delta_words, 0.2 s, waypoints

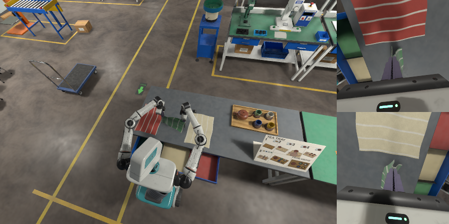R 48 1312 685, -5 100 0, -29 -1 -96, 3. L -163 1310 750, 5 100 -1, 30 0 95, 3. Base. Camera 2284, -7 85 52, 100 8 0

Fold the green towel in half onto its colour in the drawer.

R left 2 up 18 near 6 tipaway 0 close 3 L left 3 up 18 near 6 tipaway 0 close 3
